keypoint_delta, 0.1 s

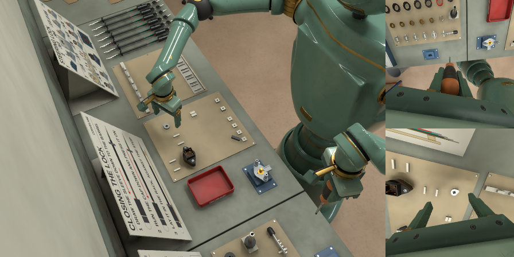R -140 1038 765, -1 100 0, -79 -1 61, 86. L 295 837 381, 0 100 0, -12 0 99, 29. Base. Camera 1919, -4 82 57, 100 5 0

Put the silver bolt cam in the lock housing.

R491508513504501506497501497 L500500500504500470497500527 B500500500
